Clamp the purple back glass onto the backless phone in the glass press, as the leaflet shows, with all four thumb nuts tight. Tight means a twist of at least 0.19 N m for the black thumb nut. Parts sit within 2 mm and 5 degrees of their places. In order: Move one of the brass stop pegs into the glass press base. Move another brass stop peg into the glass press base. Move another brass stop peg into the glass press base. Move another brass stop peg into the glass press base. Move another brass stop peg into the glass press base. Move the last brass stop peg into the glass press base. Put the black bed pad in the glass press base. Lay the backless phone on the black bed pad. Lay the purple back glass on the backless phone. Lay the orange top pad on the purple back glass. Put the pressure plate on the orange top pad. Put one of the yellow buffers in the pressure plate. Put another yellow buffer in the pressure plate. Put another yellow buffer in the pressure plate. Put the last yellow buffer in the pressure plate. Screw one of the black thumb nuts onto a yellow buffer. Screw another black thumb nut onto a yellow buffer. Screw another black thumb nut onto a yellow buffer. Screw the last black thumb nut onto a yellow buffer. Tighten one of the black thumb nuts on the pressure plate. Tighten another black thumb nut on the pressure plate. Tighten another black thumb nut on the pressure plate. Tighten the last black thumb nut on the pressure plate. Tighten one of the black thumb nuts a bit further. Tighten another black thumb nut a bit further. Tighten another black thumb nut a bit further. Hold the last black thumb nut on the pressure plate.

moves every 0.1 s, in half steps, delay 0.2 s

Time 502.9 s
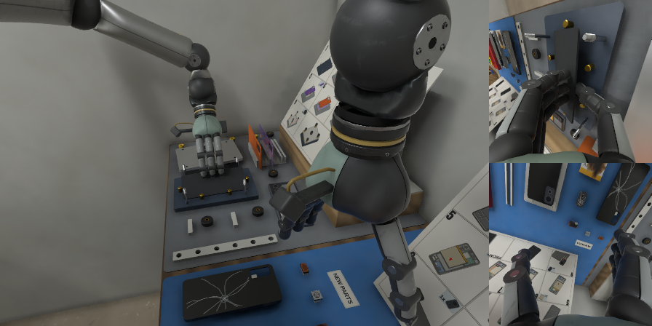C532 R525567308500600500443500582126t500425645i523574647m500574647r477574647e541464243 L474604413510577437489564576006t500515646i523491647m500491646r477493646e405505441

Li500498500r500498500
Lt500501500
L498498500
L499498504
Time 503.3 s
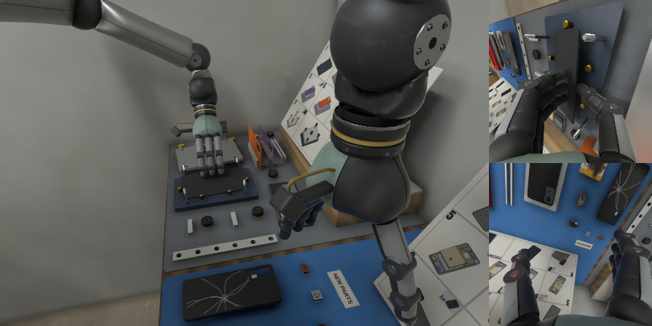C532 R525567308500600500443500582126t500425645i523574647m500574647r477574647e541464243 L474604413509577436489564576010t500517646i523488647m500489646r477489646e405505441

L498498508
L497498512
L495498513
L495498513
